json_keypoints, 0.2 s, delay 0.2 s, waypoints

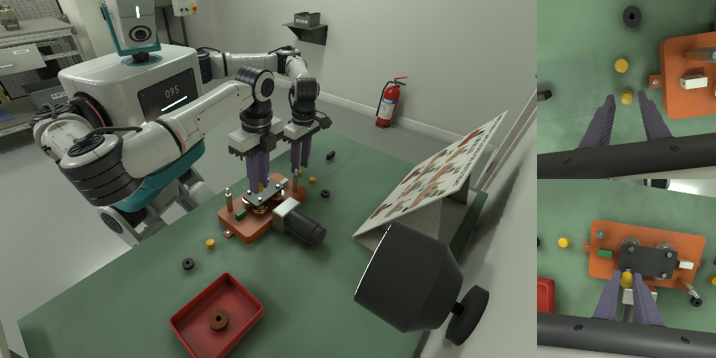R 434 -57 127, 0 0 -100, 29 96 0, 21. L 460 174 38, 0 0 -100, -29 -96 0, 38. Base. Camera 692 -508 575, -35 69 -64, 89 45 -1
{"right": {"points": [434.2, -56.8, 247.1, 428.2, -76.9, 127.2, 440.0, -37.7, 127.0]}, "left": {"points": [459.8, 173.4, 157.8, 452.0, 145.7, 37.7, 468.7, 201.5, 37.9]}, "base": [0.0, 0.0, 0.000]}

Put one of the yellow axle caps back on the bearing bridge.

{"right": {"points": [434.1, -54.6, 219.6, 431.9, -64.5, 99.6, 437.5, -45.3, 99.6]}, "left": {"points": [460.4, 173.9, 157.8, 451.9, 145.4, 37.9, 469.0, 201.1, 37.6]}}
